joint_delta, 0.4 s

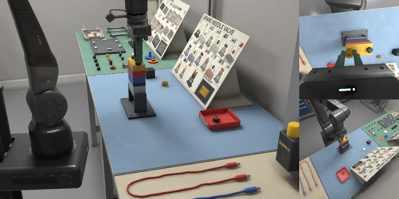R joints -24 1 94 0 84 12, 372 65 205, 1 0 -100, -20 98 -1, 26. Torso joints 380. Base. Camera 363 -1150 598, 3 91 -41, 100 -4 -1

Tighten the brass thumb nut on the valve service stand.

R500500500500500541475 B500500500
